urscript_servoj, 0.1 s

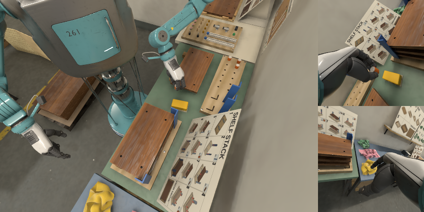R joints 12 41 -16 123 36 -73 36, 437 -231 221, 2 25 -97, 100 5 3, 50, tips 15 2 124, 15 91 126, 6 43 74. L joints 22 64 -60 139 1 -85 84, 345 276 182, 10 8 -99, -97 -23 -12, 12, tips 15 -32 124, 24 -59 126, 6 -58 125. Torso joints 440. Base. Camera 715 79 808, -44 12 -89, 38 92 -6
servoj([0.2022, 0.7121, -0.2735, 2.1431, 0.6269, -1.2709, 0.6303]) # right
rq_move(123) # right
set_thumb([0.015, 0.002, 0.124]) # right
set_index([0.015, 0.091, 0.126]) # right
set_middle([0.006, 0.043, 0.074]) # right
servoj([0.3754, 1.1169, -1.0397, 2.4340, 0.0248, -1.4785, 1.4725]) # left
rq_move(223) # left
set_thumb([0.015, -0.032, 0.124]) # left
set_index([0.024, -0.059, 0.126]) # left
set_middle([0.006, -0.058, 0.125]) # left
set_torso([0.440])
set_base([0.000, 0.000, 0.0000])

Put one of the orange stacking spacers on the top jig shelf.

servoj([0.2007, 0.7112, -0.2738, 2.1405, 0.6267, -1.2676, 0.6287]) # right
rq_move(125) # right
set_thumb([0.016, 0.002, 0.124]) # right
set_index([0.016, 0.091, 0.125]) # right
servoj([0.4751, 0.9712, -1.0874, 2.4054, 0.0459, -1.5217, 1.3438]) # left
rq_move(255) # left
set_thumb([0.016, -0.042, 0.121]) # left
set_index([0.023, -0.053, 0.124]) # left
set_middle([0.006, -0.055, 0.124]) # left
